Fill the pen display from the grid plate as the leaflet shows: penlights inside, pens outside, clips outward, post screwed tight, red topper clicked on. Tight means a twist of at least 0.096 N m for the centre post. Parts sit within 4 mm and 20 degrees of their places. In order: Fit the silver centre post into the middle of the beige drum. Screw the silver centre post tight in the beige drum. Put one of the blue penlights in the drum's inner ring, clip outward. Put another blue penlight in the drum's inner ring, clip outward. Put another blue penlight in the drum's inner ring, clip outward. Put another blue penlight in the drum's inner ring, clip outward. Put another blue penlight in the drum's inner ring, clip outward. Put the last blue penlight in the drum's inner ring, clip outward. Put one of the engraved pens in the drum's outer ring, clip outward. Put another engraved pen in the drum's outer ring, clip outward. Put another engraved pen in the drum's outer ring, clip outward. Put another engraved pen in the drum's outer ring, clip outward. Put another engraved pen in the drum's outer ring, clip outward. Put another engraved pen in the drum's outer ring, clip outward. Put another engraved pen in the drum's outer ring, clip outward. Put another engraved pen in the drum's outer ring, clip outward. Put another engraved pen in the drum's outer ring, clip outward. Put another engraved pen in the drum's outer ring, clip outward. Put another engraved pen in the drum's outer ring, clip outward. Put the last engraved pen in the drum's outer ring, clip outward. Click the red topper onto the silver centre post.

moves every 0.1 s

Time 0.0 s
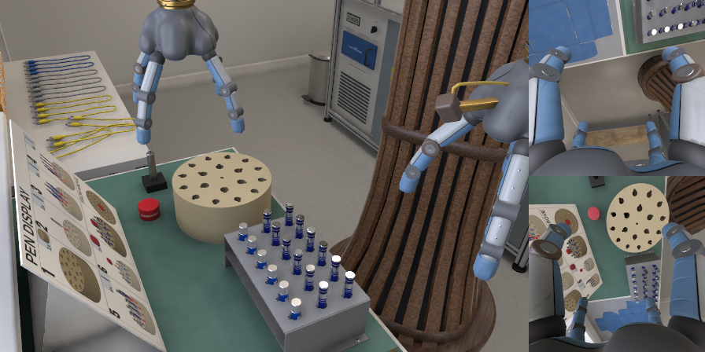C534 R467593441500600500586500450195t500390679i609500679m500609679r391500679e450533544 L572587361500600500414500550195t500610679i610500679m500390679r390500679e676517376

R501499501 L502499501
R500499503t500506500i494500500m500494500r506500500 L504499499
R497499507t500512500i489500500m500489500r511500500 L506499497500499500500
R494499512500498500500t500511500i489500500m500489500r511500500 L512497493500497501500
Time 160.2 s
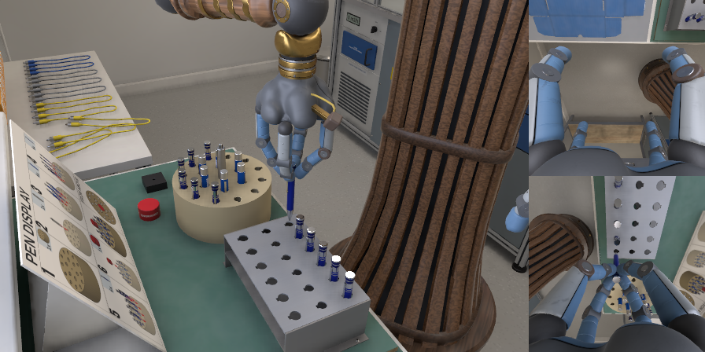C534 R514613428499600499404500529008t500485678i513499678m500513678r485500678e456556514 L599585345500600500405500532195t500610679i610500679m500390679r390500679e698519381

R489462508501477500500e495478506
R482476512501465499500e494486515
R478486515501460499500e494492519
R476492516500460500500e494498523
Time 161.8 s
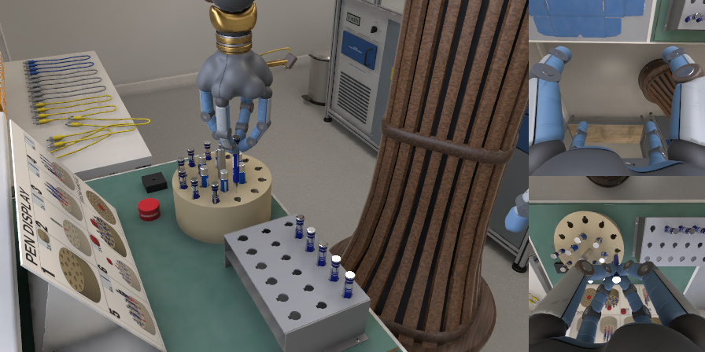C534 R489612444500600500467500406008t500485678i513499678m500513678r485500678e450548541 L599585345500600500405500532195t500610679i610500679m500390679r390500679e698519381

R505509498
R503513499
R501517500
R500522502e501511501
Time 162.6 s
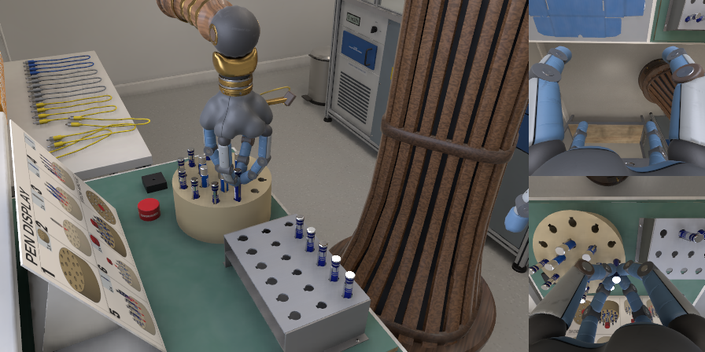C534 R489631444500600500467500406008t500485678i513499678m500513678r485500678e451558541 L599585345500600500405500532195t500610679i610500679m500390679r390500679e698519381

R500516501e502510498
R501511501e501506499
R501508501
R501504501
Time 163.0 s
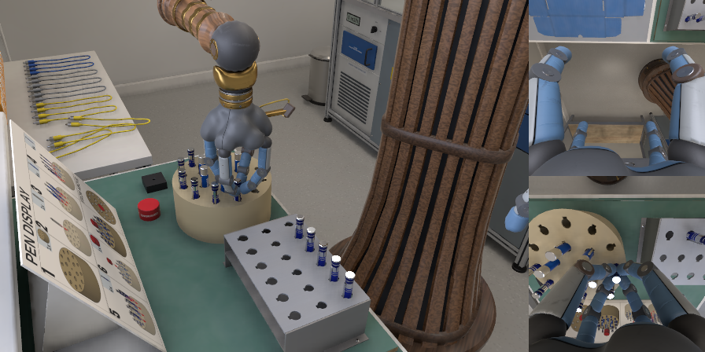C534 R489637444500600500467500406008t500485678i513499678m500513678r485500678e452562541 L599585345500600500405500532195t500610679i610500679m500390679r390500679e698519381

hold
hold
Rt500505498i492500496m501492496r507499497
R500500501t500502499i497500499m500497499r502500499
Rt500499500i501500500m500501500r499500500
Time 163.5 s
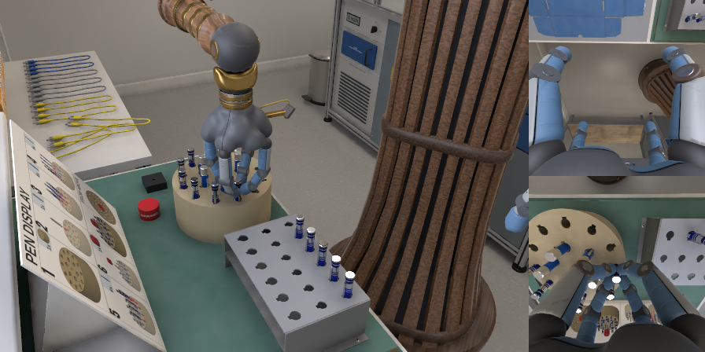C534 R489637444500600500467500406009t500485678i514499678m500514678r485500678e452562541 L599585345500600500405500532195t500610679i610500679m500390679r390500679e698519381

R501498501i501500500m500501500
R501497501t500498499i502500499m500502499r498500499
R501495501t500498499i502500499m500502499r498500499
R501486501t500497500i503500500m500503500r497500500
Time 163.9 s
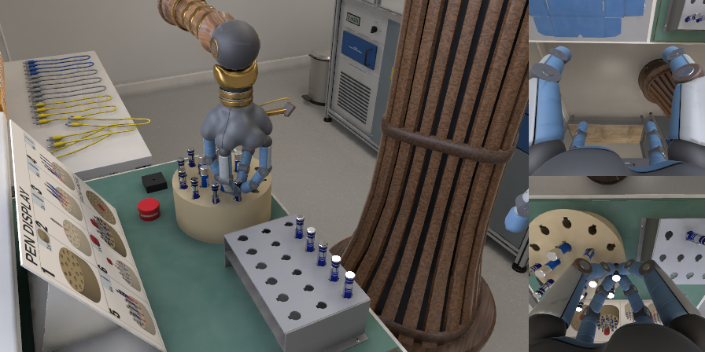C534 R489635444500600500467500406014t500482677i516499678m500516677r482500677e452561541 L599585345500600500405500532195t500610679i610500679m500390679r390500679e698519381

R501476500500501500500
R504466498500507500500i503500500m500503500e498484492
R509461494500516499500t500499501i503500501m500503501r498500501e498481487
R516468488500527500500t500498501i503501501m500503501
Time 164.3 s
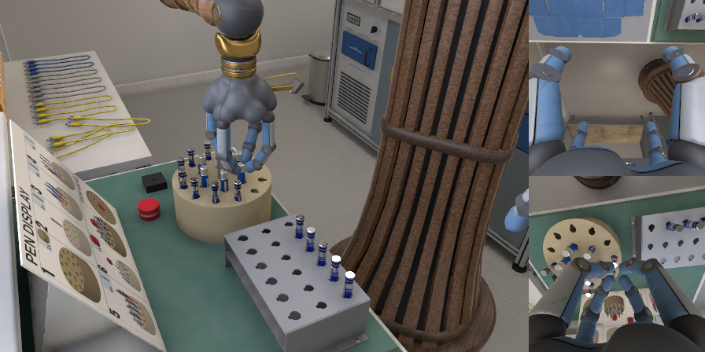C534 R491620442500600500450500413019t500480678i519499678m500519678r480500678e451555539 L599585345500600500405500532195t500610679i610500679m500390679r390500679e698519381

R523478482500535500500r498500501
R527486478500539500500e505500464
R529493477500540500500i501500500m500501500e507499461
R530498476500539500500e509504461
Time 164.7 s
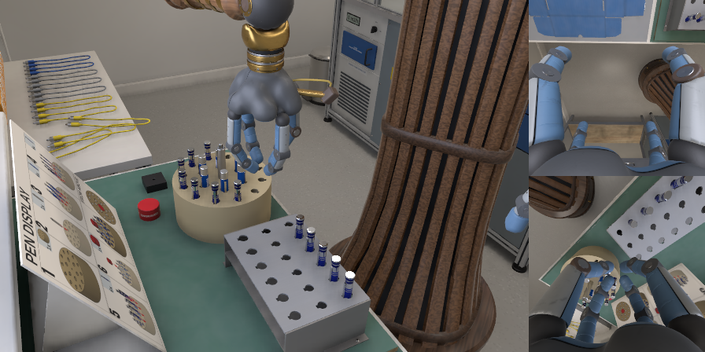C534 R503615431499600500410500457022t500479679i521500679m500521679r479500679e452553524 L599585345500600500405500532195t500610679i610500679m500390679r390500679e698519381

R530501477500539499500e511507462
R529505478499540499500e512509465
R528514478499541500500e513513467
R525522481499538500500
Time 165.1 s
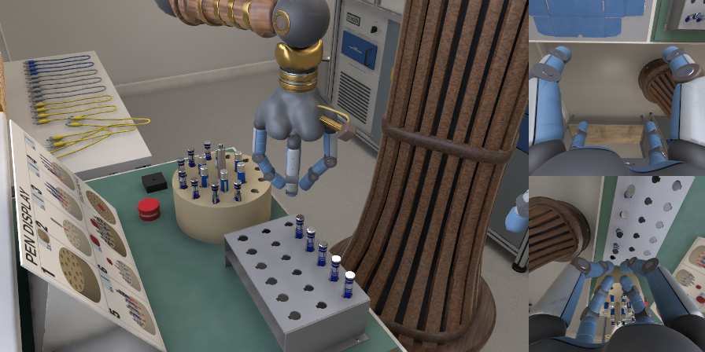C534 R516620421500600501401500517023t500479679i521500679m500521679r479500679e457557509 L599585345500600500405500532195t500610679i610500679m500390679r390500679e698519381

R515525489499525500500
R506526496499511500500
R501524500
R500521502e502512502
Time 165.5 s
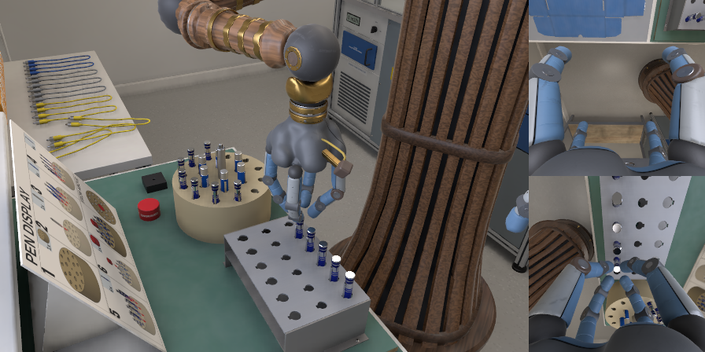C534 R518631418500600500406500533023t500479679i521500679m500521679r479500679e460565505 L599585345500600500405500532195t500610679i610500679m500390679r390500679e698519381

R500519502e502509501
R500517501e502508500
R500512501
R500507501
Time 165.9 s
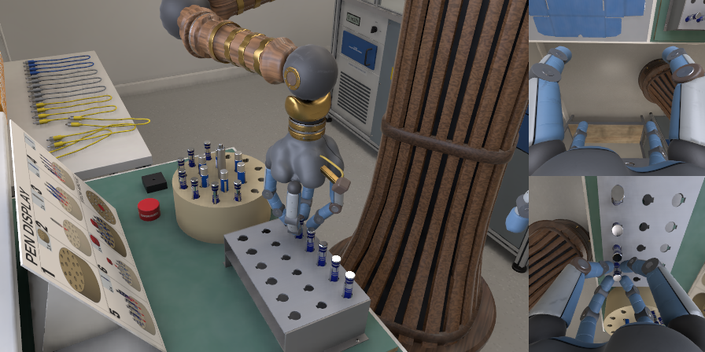C534 R518638418500600500406500533023t500479679i521500679m500521679r479500679e461568505 L599585345500600500405500532195t500610679i610500679m500390679r390500679e698519381

hold
hold
hold
Rt500505500i495500500m500496500r505500500
R500500501
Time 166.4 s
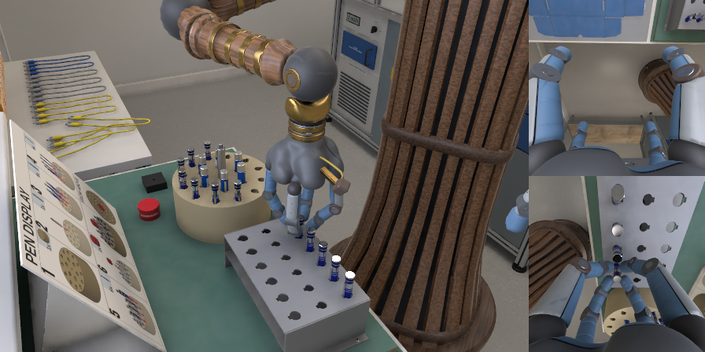C534 R518638418500600500406500533021t500480679i521500679m500521679r479500679e461569506 L599585345500600500405500532195t500610679i610500679m500390679r390500679e698519381

Rt500505500i495500500m500495500r505500500
Rt500505500i495500500m500495500r505500500
Rt500501499i498500499m500498499r502500499
Rt500504498i493500497m500494497r507500497
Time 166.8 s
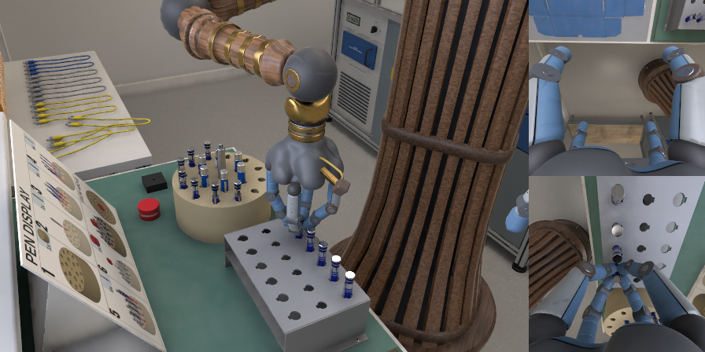C534 R518639418500600500406500533011t500485679i515500679m500516679r485500679e461569506 L599585345500600500405500532195t500610679i610500679m500390679r390500679e698519381

Rt500507496i490500494m500490494r511500494
Rt500508496i488500494m500489494r512500494
R500491501i489500494r511500494
R500479501
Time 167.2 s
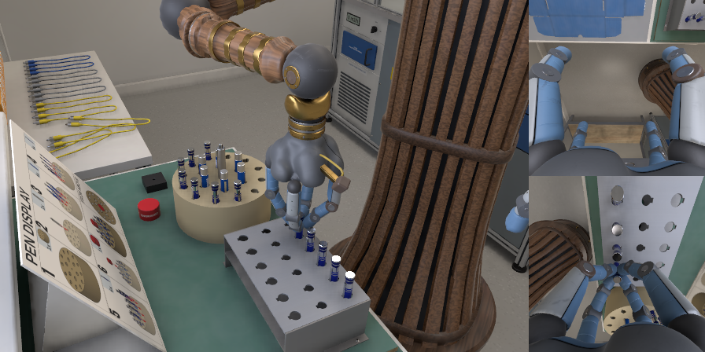C534 R518636418500600500406500533009t500486678i514500678m500515678r486500678e461568506 L599585345500600500405500532195t500610679i610500679m500390679r390500679e698519381

R500463501500501500500e498481494
R500449502e497472493
R500442503500495500500e497470494
R498442505500488500500e497469496
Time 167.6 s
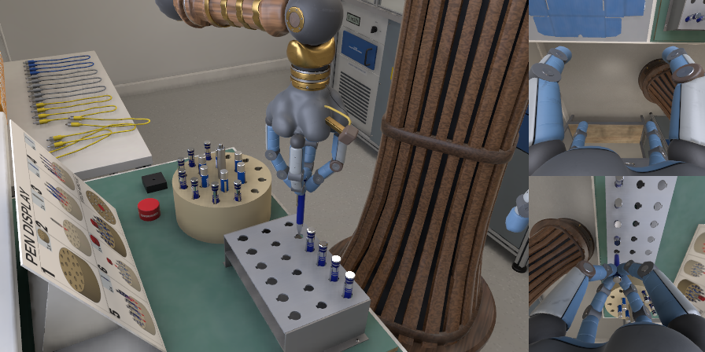C534 R518614419500600499404500528009t500486678i514500678m500515678r486500678e459557504 L599585345500600500405500532195t500610679i610500679m500390679r390500679e698519381

R494452510501477500500e495473503
R489467517501464500500e494482511
R485479522501456500500e491477520
R483488526501455500500e489474528 Le496501499
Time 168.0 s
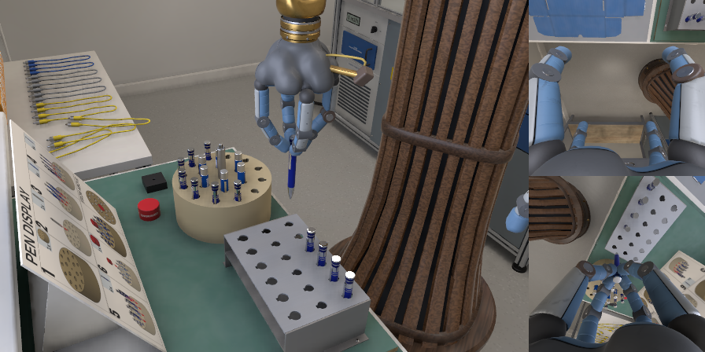C534 R513600426500600500404499472009t500486678i514500678m500515678r486500678e456546510 L599585345500600500405500532195t500610679i610500679m500390679r390500679e698518381

R482493528501456500500e489486531
R482496528500457500500e492500530
R483498526500458500500e493504529
R483501526501459500500
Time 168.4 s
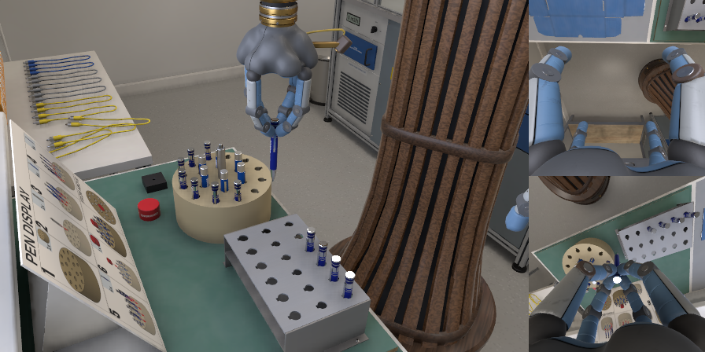C534 R505599438500600499442499419009t500486678i514500678m500515678r486500678e452543525 L599585345500600500405500532195t500610679i610500679m500390679r390500679e698518381

R484505526501458500500
R484508525501458500500e496511529
R485515524501458500500e498512526
R487521521501462501500e499513522
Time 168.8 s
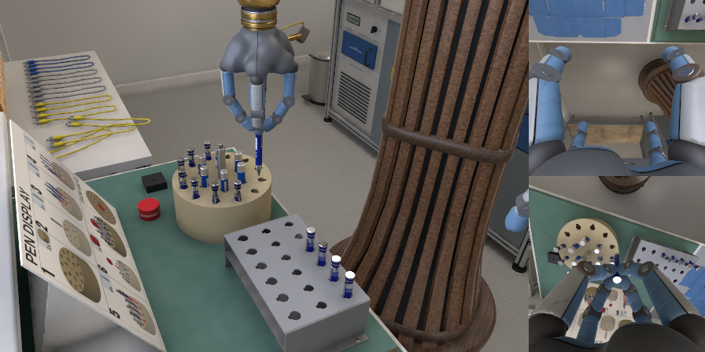C534 R498605449500600500502500400009t500486678i514500678m500515678r486500678e450548539 L599585345500600500405500532195t500610679i610500679m500390679r390500679e698518381

R492523514500476501500e501514513
R497520506500489500500e501512506
R501512502
hold
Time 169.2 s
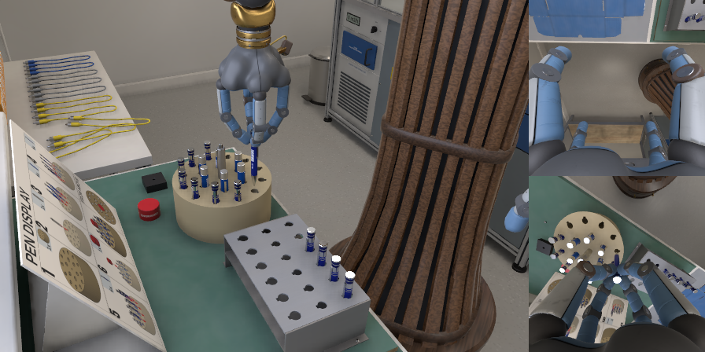C534 R497612451500600500519500402009t500486678i514500678m500515678r486500678e450553544 L599585345500600500405500532195t500610679i610500679m500390679r390500679e698518381

hold
hold
R501504501
R501509501
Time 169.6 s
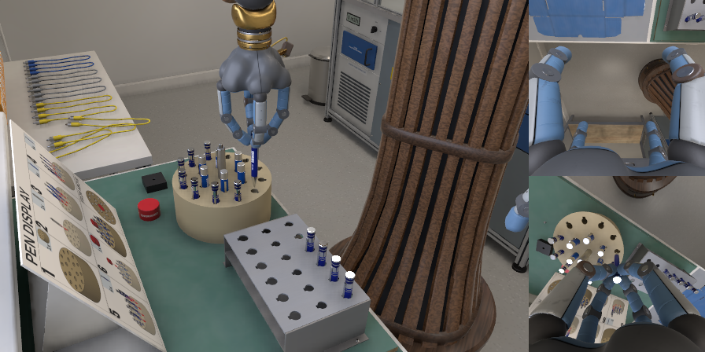C534 R497613451500600500518500402009t500486678i514500678m500515678r486500678e450553544 L599585345500600500405500532195t500610679i610500679m500390679r390500679e698518381

R501513501
R501517501
R500522501
R500526501
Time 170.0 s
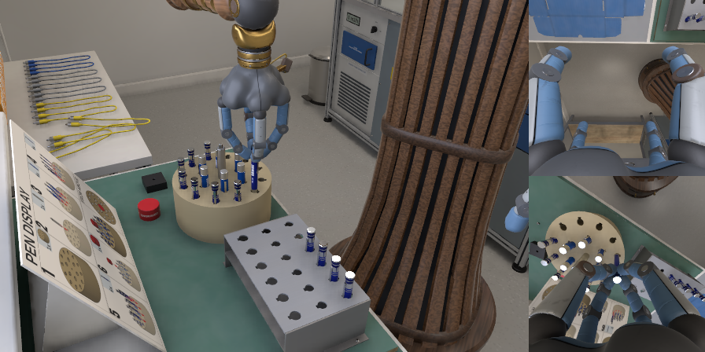C534 R497622451500600500518500402009t500486678i514500678m500515678r486500678e451558545 L599585345500600500405500532195t500610679i610500679m500390679r390500679e698518381

R500527501e503514499
R500526501e502510500
R500521501e503512499
R501516501e502510499
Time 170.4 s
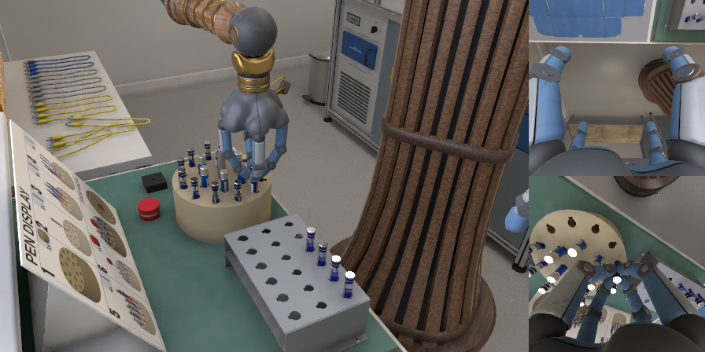C534 R497633451500600500518500402009t500486678i514500678m500515678r486500678e452564546 L599585345500600500405500532195t500610679i610500679m500390679r390500679e698518381

R501511501
R501508501
Rm500491495r511499493
hold
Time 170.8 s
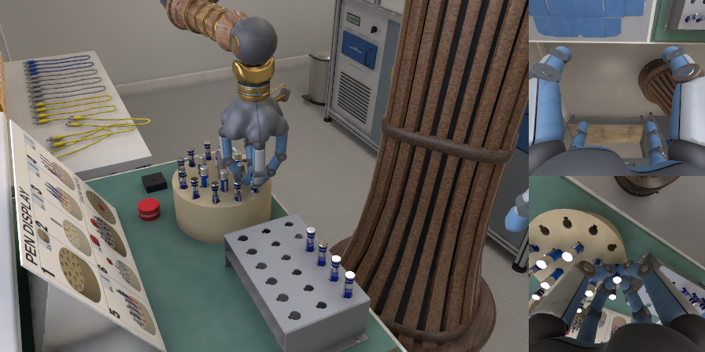C534 R497636451500600500518500402008t500486678i514500678m500515678r486500678e452566546 L599585345500600500405500532195t500610679i610500679m500390679r390500679e698518381

R500499501
hold
hold
hold
R501500500t500503498i495500497m500496498r506500497
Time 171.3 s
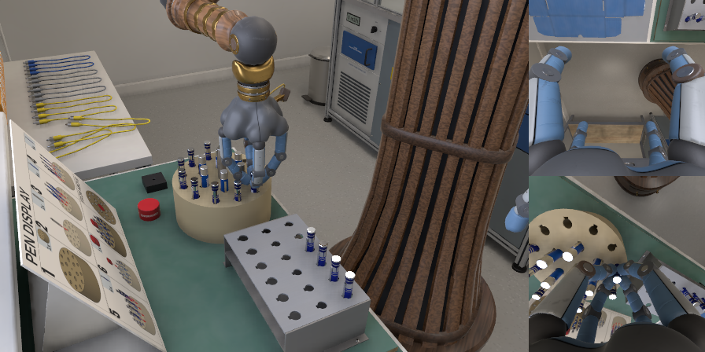C534 R497636451500600500518500402008t500486678i514500678m500515678r486500678e452566546 L599585345500600500405500532195t500610679i610500679m500390679r390500679e698518381

Rt500501500i499500500m500499500r501500500
Rt500499500i501500500m500501500r499500500
Rt500498500i502500500m500502500r498500500
R500497501t500498499i502500499m500502499r498500499
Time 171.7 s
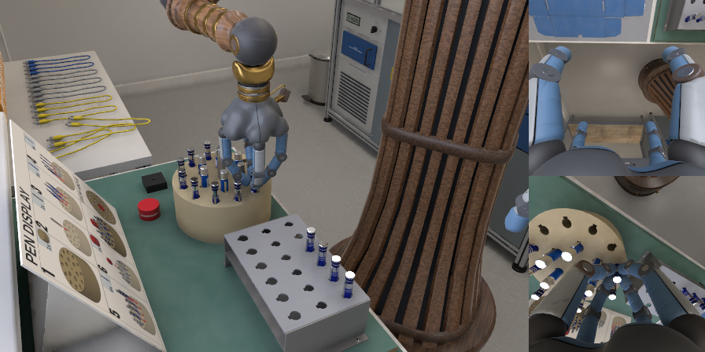C534 R497637451500600500518500402012t500485679i516500679m500516678r484500679e452566546 L599585345500600500405500532195t500610679i610500679m500390679r390500679e698518381

R500494501t500497499i503500499m500503499r497500499
R501485501t500496500i504500500m500504500r497500500
R502474500m500502500
R507462492500504500500i503500501m500502501r498500501
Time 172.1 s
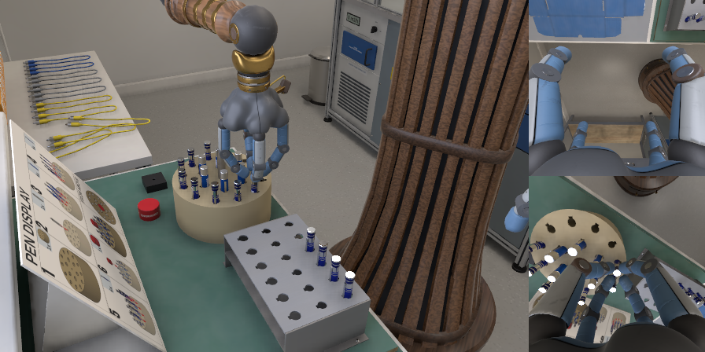C534 R497630451500600500518500402019t500481678i519500678m500520678r481500678e452563546 L599585345500600500405500532195t500610679i610500679m500390679r390500679e698518381

R513457481500508500500t500498501r498500501e498477468
R523466464501513500500m500502501
R532480450501518500500r498500500
R537492444500520500500i501500500
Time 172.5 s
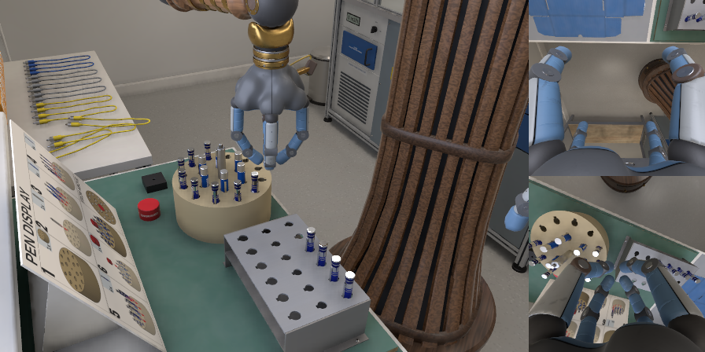C534 R506616436500600500499500400022t500479679i521500679m500521678r480500679e453556525 L599585345500600500405500532195t500610679i610500679m500390679r390500679e698518381

R537501444500520500500r499500500e520499432
R534511449499518500500
R529520456498516500500
R519527473498511500500
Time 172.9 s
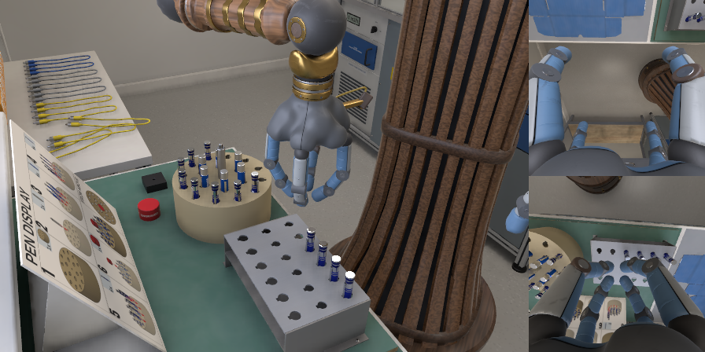C534 R521620413500600501471501404023t500479679i521500679m500521679r479500679e462558498 L599585345500600500405500532195t500610679i610500679m500390679r390500679e698518381

R508530489499505500500
R502527498e504513498
R500523502
R499519502
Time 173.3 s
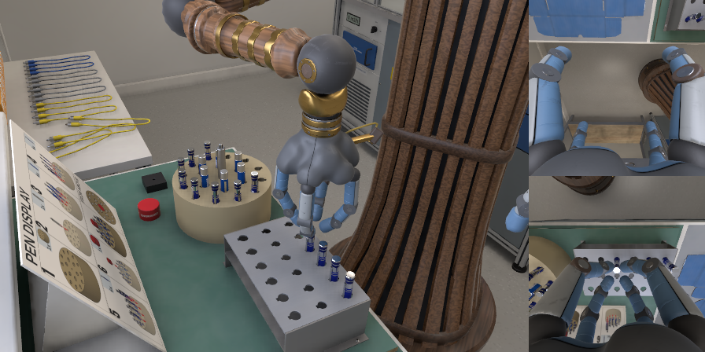C534 R523632409500600501466501406023t500479679i521500679m500521679r479500679e464564496 L599585345500600500405500532195t500610679i610500679m500390679r390500679e698518381

R499518501
R500513501
R500508501
R500503501
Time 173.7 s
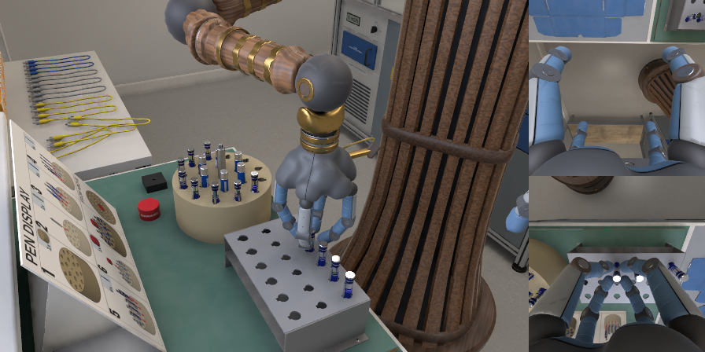C534 R523638409500600500467500406023t500479679i521500679m500521679r479500679e465568496 L599585345500600500405500532195t500610679i610500679m500390679r390500679e698518381

hold
hold
Rt500505500i496500500m500496500r504500500
hold
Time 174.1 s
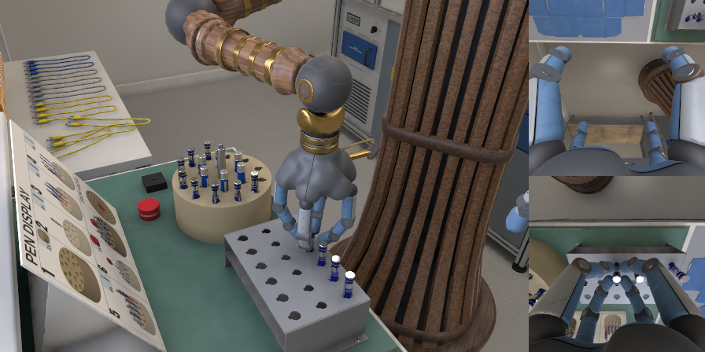C534 R523638409500600500467500406019t500481679i520500679m500520679r480500679e465568496 L599585345500600500405500532195t500610679i610500679m500390679r390500679e698518381

Rt500505500i496500500m500495500r505500500
Rt500505500i495500500m500495500r505500500
Ri495500500m500495500r505500500
Rt500503498i496500498m500496498r504500498
